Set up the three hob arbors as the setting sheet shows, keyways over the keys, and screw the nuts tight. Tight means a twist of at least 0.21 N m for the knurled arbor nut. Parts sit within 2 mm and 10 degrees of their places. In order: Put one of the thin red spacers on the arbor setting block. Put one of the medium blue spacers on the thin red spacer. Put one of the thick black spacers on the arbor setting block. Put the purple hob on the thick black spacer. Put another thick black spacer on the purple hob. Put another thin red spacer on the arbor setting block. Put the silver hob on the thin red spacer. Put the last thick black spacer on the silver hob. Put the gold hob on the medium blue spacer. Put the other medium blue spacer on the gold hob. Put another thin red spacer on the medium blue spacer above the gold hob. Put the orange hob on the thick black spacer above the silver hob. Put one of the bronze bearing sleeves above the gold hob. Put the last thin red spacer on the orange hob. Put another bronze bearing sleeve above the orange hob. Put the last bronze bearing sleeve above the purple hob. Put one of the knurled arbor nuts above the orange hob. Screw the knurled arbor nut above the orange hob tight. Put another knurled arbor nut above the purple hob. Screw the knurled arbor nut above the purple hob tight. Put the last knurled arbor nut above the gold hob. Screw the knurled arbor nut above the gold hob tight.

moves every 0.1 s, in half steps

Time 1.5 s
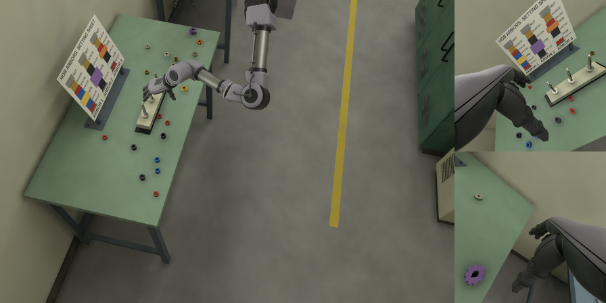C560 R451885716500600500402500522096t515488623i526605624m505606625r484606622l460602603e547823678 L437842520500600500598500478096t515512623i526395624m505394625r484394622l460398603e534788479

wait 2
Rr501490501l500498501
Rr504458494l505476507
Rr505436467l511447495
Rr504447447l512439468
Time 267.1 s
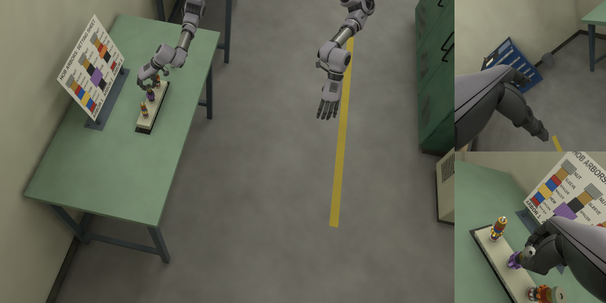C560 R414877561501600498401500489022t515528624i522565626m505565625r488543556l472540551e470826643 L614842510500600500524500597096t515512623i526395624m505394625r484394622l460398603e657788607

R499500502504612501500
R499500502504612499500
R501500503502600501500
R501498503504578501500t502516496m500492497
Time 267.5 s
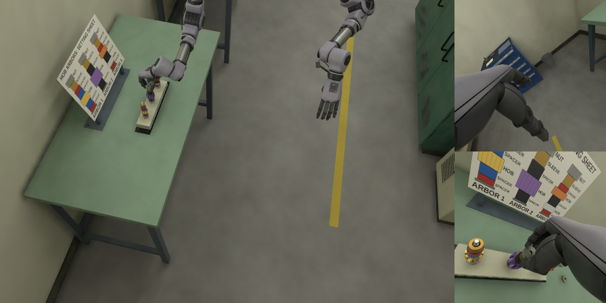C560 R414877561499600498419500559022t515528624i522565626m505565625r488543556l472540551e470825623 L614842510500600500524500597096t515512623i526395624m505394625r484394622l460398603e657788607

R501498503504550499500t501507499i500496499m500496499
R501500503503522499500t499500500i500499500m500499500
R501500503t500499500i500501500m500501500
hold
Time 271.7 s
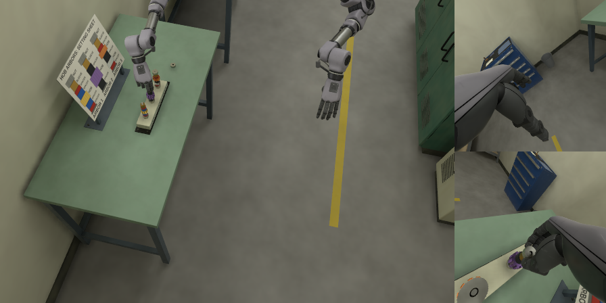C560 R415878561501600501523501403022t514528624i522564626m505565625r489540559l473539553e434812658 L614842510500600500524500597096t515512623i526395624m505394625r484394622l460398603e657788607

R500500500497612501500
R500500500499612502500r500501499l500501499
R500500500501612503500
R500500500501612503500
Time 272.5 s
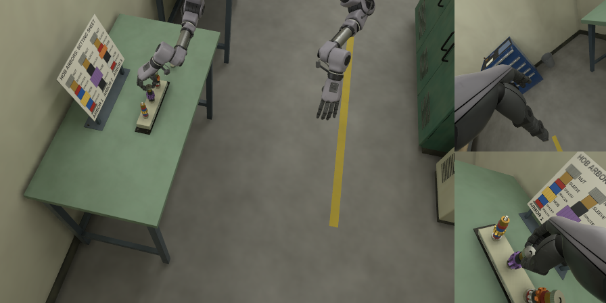C560 R414878561501600499402501480022t516528624i522565626m505565625r488542556l472540551e470826642 L614842510500600500524500597096t515512623i526395624m505394625r484394622l460398603e657788607

R499500502504614501500
R499500502502612501500
R501498503502598501500
R501498503503578499500t501514496m500494498r500501499l500500499
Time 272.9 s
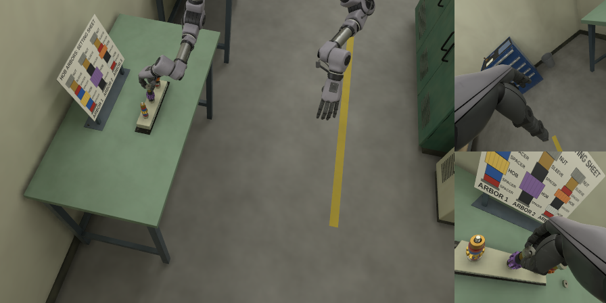C560 R414878561500600498416501554022t516528624i522565626m505565625r488542556l472540551e470825622 L614842510500600500524500597096t515512623i526395624m505394625r484394622l460398603e657788607

R501500503504548499500t500506499i500496499m500497499
Rt499500500i500501500m500501500r500499500l500500501
Rt500499500r500499501l500500501
R501500503500500500500i500501500m500501500
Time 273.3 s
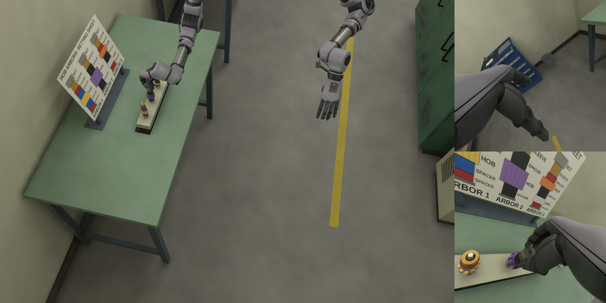C560 R414878561500600500429500571025t516526625i522566626m505566625r488542556l472540552e468823617 L614842510500600500524500597096t515512623i526395624m505394625r484394622l460398603e657788607

Rt500499500i500501500m500501500
R500500500t500499500i500502500m500502500
Rt500495500i501506500m500506500r500500501l500499501
R500500500500496500500t500494499i501507499m500506500r500499505l500499504
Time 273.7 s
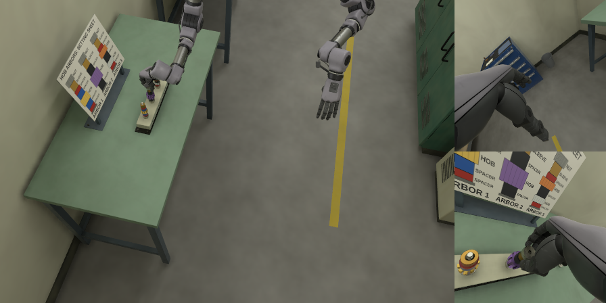C560 R414878561500600500429500571032t516523625i523570626m505570625r488542557l472539552e468824617 L614842510500600500524500597096t515512623i526395624m505394625r484394622l460398603e657788607

R500500500500472500500t499496500r500499505l500499504
R500500500500444500500t499499500i500502499r500499506l500499505
R502500501500412500500r500499505l500499504
R500500500500390500500
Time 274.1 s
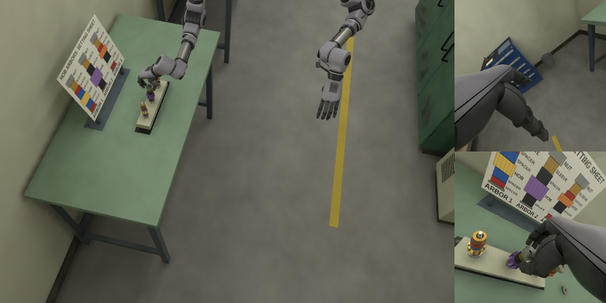C560 R414878561500600500405500531038t515520624i523573625m505573625r489540564l473538558e471826626 L614842510500600500524500597096t515512623i526395624m505394625r484394622l460398603e657788607

R500500500500378500500l500499502
R500500500500376500500r500500501
R500498500498376499500
R502498501498376499500
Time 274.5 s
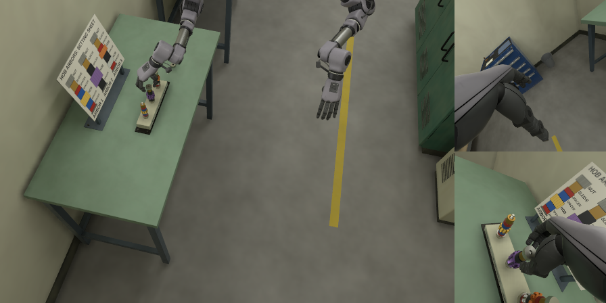C560 R414878561500600501416501446037t515520624i523573625m505573625r489540566l473537559e467826647 L614842510500600500524500597096t515512623i526395624m505394625r484394622l460398603e657788607

R499498502498376499500
R500498500496376499500
R500498500497378497500
R500498500499380497500
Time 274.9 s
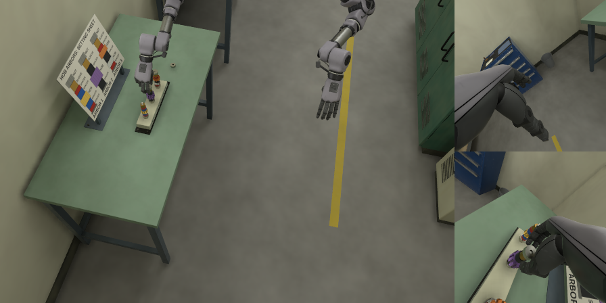C560 R415878562499600501499501400037t515520624i523573625m505573625r489540566l473537559e441816660 L614842510500600500524500597096t515512623i526395624m505394625r484394622l460398603e657788607

R500498500499382497500
R500498500499382497500
R498496499499380496500
R499496497501378496500
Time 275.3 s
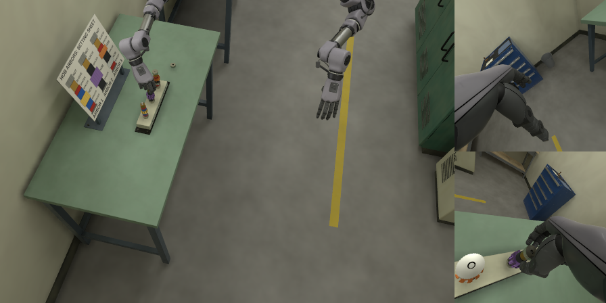C560 R414878562498600500567501426037t515520624i523573625m505573625r489540566l473537559e429811652 L614842510500600500524500597096t515512623i526395624m505394625r484394622l460398603e657788607

R499496497501378496500
R503496499501378496500t500502500m500499500
R503496499501394496500t500505500i500497500m500495500
R503496499503414499500t500508500i499493500m500492500
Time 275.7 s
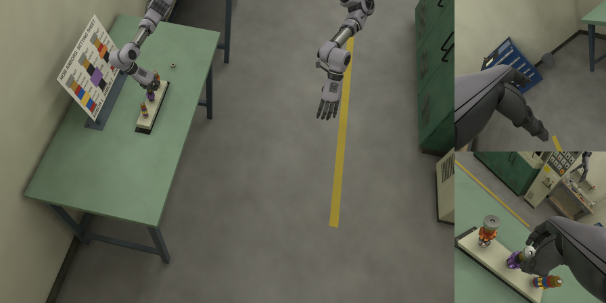C560 R415878561500600499600500497033t515523624i523572625m505570625r489540566l473537559e430812628 L614842510500600500524500597096t515512623i526395624m505394625r484394622l460398603e657788607

R500498500503448499500t500510500i499490500m500493500
Rt500502500i499491500m500495500
R502500501502496501500t500499499i500496500m500495500
Rt500505499i500499500m500497499
